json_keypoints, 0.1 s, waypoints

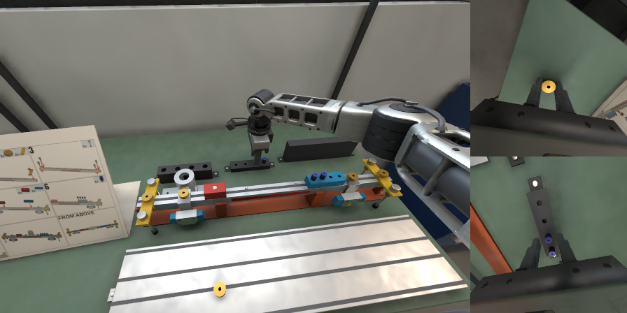R 548 -133 50, 1 0 -100, 100 -1 1, 34. L 188 564 13, 0 0 -100, 97 25 0, 25. Base. Head -7 46. Camera 120 -10 506, 69 -8 -72, -12 -99 0
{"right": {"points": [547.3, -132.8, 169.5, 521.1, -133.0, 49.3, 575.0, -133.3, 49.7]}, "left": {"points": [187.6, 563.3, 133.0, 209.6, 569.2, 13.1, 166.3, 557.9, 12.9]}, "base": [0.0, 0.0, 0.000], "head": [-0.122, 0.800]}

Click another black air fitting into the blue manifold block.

{"right": {"points": [547.7, -132.3, 158.4, 520.9, -132.7, 38.3, 574.8, -132.9, 38.4]}, "left": {"points": [187.7, 563.3, 133.2, 197.9, 566.2, 13.2, 178.3, 561.0, 13.1]}, "base": [0.1, 0.0, 0.000], "head": [-0.114, 0.800]}
